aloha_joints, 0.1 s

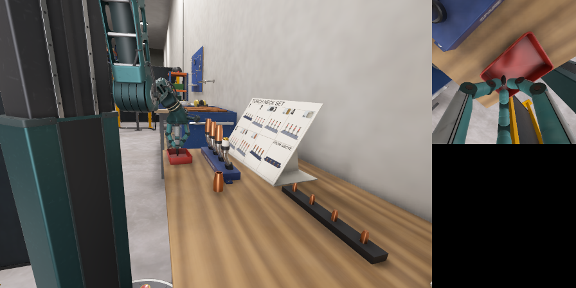R joints -112 5 96 -32 -77 -126, -9 367 58, 0 0 -100, -51 -86 0, 13, tips 0 -15 152, 13 7 152, -13 8 152. Torso joints 813. Base. Camera 415 -341 283, -32 91 -26, 94 34 4
[-1.960, 0.092, 1.677, -0.557, -1.340, -2.201, 0.09, 0.000, -0.015, 0.152, 0.013, 0.007, 0.152, -0.013, 0.008, 0.152, 0.813, 0.000, 0.000, 0.000]

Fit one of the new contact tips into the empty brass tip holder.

[-1.940, 0.112, 1.851, -0.563, -1.530, -2.266, 0.13, 0.000, -0.018, 0.153, 0.016, 0.009, 0.153, -0.016, 0.009, 0.153, 0.813, 0.000, 0.000, 0.000]
